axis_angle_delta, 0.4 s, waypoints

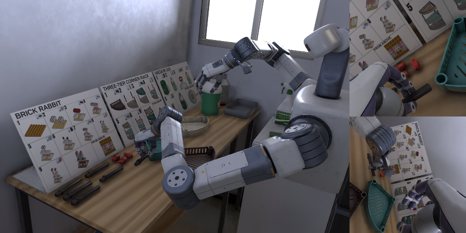R 485 -87 322, 30 -24 -93, 75 66 7, 30, tips 15 24 124, 24 70 125, 6 69 125, -10 40 66, -22 39 59. L 640 110 63, 2 -3 -100, -100 -6 -2, 10, tips 15 -32 124, 23 -57 126, 7 -57 125, -10 -43 56, -22 -41 51. Camera 32 1022 659, 44 -82 -36, -87 -49 6

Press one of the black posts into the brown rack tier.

right position: 0.0 0.0 0.0; thumb: 0.0 0.0 0.0; index: 0.0 0.0 0.0; middle: -0.1 0.0 0.0; ring: 0.0 0.0 0.0; little: 0.0 0.0 -0.1
left position: -1.1 -2.4 2.0; rotation: -0.98 0.09 -0.15 16.9; gripper: 0.0; thumb: 0.3 -2.5 -0.9; index: -0.2 1.2 -0.4; middle: -0.1 1.2 -0.6; ring: 0.0 0.0 0.0; little: 0.0 0.0 0.0
